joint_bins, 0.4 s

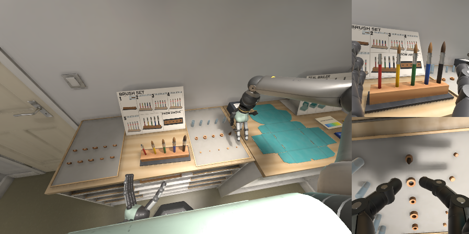R joints 104 57 -127 87 -66 9 -61, 529 -441 102, -1 0 -100, -100 -1 1, 23, tips 0 -21 144, 23 103 129, 0 20 146, -23 101 130. L joints -61 -8 2 119 -40 45 67, 268 93 163, 90 -32 31, -33 -94 0, 126, tips 0 76 145, 23 -74 147, 0 -74 147, -23 -74 147. Torso joints 836. Base. Head -8 48. Camera 130 -13 701, 66 -9 -74, -14 -99 0

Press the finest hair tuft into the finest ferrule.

94 124 141 107 143 121 117 48 128 128 128 128 128 128 128 128 128 128 128 128 130 129 128 125 128 130 127 255 128 128 128 128 128 128 128 128 128 128 128 128 132 128 128 128 128 128
